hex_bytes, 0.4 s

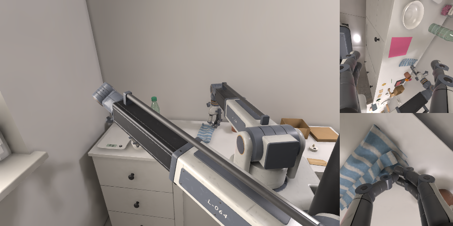R 249 652 1075, 0 100 0, 88 0 47, 0, tips 0 -4 144, 12 4 146, -12 5 146. L -154 439 728, 29 83 47, -8 -47 88, 126, tips 0 75 145, 12 -74 147, -12 -74 147. Camera 1478, -2 46 89, 100 5 0

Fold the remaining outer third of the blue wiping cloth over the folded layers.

7FD7AA84480C805801EDB80078A81980087B808800859812800800800800800800000800800800800800800800800800
